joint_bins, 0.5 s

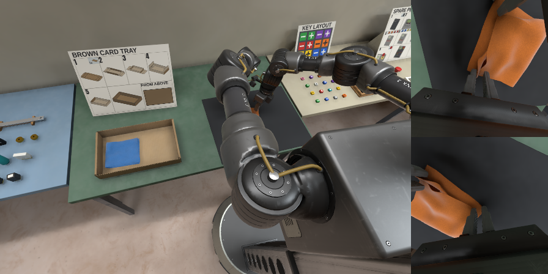R joints 78 -5 -111 50 -65 7 109, 574 -23 803, -4 7 -100, 62 -78 -8, 11. L joints 81 -1 -122 48 -64 21 50, 588 105 806, -14 -2 -99, -99 6 13, 16. Torso joints 782. Base. Camera 13 389 1606, 47 -12 -88, -17 -98 4

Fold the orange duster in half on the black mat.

138 142 127 165 139 120 93 74 132 128 128 132 130 123 125 52 128 128 128 128
